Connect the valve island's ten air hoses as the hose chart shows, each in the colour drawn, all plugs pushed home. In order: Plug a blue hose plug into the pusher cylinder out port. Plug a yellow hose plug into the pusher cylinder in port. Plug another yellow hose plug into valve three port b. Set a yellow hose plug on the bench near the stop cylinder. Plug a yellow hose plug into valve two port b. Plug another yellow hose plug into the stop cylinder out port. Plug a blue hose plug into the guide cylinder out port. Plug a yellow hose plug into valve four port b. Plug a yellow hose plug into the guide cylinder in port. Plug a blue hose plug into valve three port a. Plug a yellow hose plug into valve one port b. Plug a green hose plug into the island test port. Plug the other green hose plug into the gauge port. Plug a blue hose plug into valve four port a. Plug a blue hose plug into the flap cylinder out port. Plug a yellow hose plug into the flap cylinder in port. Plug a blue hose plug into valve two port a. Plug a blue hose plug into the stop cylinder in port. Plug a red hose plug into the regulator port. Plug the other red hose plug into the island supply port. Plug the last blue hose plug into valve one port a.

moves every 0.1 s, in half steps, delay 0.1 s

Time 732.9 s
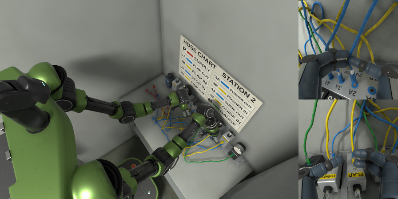C558 R558784353503600502446500584018t500482630i512516631m488517631e486735306 L530800396523590463479542588000t500509629i512494631m488494632e438736375

hold
hold
hold
L502498502
hold
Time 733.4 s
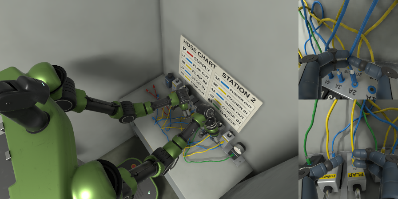C558 R558784353503600502446500584018t500482630i512516631m488517631e486734306 L530800396524590463479542588000t500509629i512494631m488494632e438735375

L502498502
hold
hold
hold
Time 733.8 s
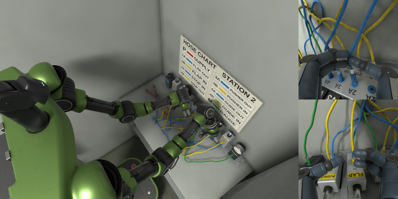C558 R558784353503600502446500584018t500482630i512516631m488517631e486734306 L531800396524590463479542588000t500509629i512494631m488494632e439735375

L502498502t500494496i500505497m500506496
L504498501500496500500t500498498i500501498m500502497
L506498503500490500500t500503500i500495499m500495499
L509498507502484498500
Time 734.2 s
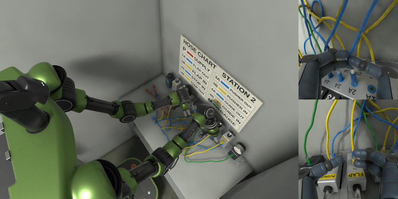C558 R558784353503600502446500584018t500482630i512516631m488517631e486734306 L531800397524590463478542588000t500509629i512493631m488493631e439735375

L511500511502478498500t500507501i500492500m500491499
L513502510500470500500t500505501i500495501m500495500
L518502512500468500500t500505500i500495500m500495500
L520500512500470500500t500502500i500498500m500498500
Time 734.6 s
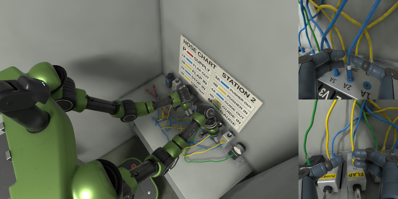C558 R559784353503600502446500584018t500482630i512516631m488517631e486734306 L534800399530590468465542584013t500516630i512486631m488486630e440734376

L520500514500480500500
L520498514
hold
hold
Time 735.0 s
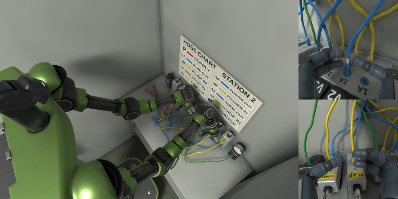C558 R558784353503600502446500584018t500482630i512516631m488517631e486735306 L538800401533590471456542579015t500517629i512484630m488484630e445730377

L498498500
hold
hold
hold
hold
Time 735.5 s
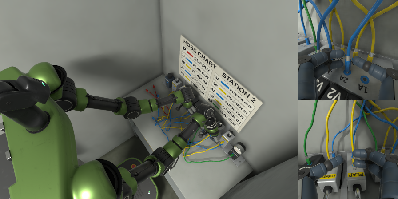C558 R558784353503600502446500584018t500482630i512516631m488517631e485735306 L539800402533590471456542579015t500517629i512484630m488484630e446729377

hold
L500498500497504506500
L502498500493506511500t500496500i500504500m500504500
L502496500493506511500t500495500i500505500m500505500
Lt500495500
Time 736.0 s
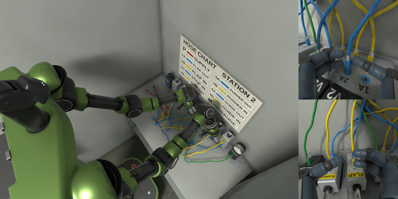C558 R558784353503600502446500584018t500482630i512516631m488517631e485735306 L539800402529590468456542579012t500515629i512486630m488486630e449726379

Lt500501500i500505500m500505500
Lt500499500i500501500m500501500
Lt500492495i500505497m500505497
Lt500485490i500509494m500510494
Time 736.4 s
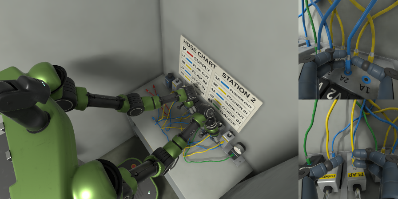C558 R558784353503600502446500584018t500482630i512516631m488517631e485735306 L539800402527590467456542579009t500515630i512489631m488488631e451724380

Lt500481486i500513492m500514491
Lm500513492
Lt500484489
hold
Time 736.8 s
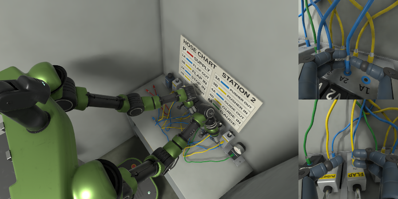C558 R558784353503600502446500584018t500482630i512516631m488517631e485735306 L539800402527590467456542579005t500511627i512490630m488488630e451724380

hold
L496496499
L496494499
hold
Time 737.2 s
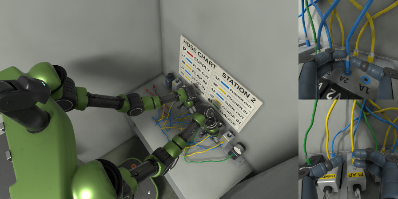C558 R558784353503600502446500584018t500482630i512516631m488517631e485735306 L539800402527590467456542579005t500511627i512490630m488488630e451724380

hold
hold
hold
hold
